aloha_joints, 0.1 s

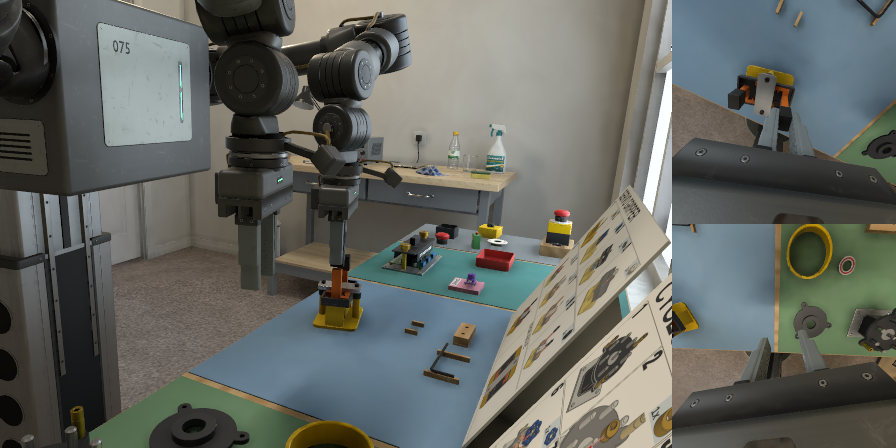R joints 119 27 -122 129 -60 9 1, 420 -198 180, 0 0 -100, 11 -99 0, 40. L joints 102 9 -109 114 -70 4 20, 433 69 128, 0 0 -100, 12 -99 0, 15. Torso joints 736. Base. Camera 654 -676 361, -28 93 -23, 95 30 4
[1.786, 0.160, -1.895, 1.988, -1.221, 0.078, 0.356, 0.14, 2.077, 0.463, -2.133, 2.252, -1.046, 0.156, 0.025, 0.36, 0.736, 0.000, 0.000, 0.000]

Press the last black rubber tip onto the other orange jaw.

[1.781, 0.159, -1.897, 1.985, -1.220, 0.074, 0.353, 0.00, 2.077, 0.463, -2.133, 2.252, -1.046, 0.156, 0.025, 0.36, 0.736, 0.000, 0.000, 0.000]
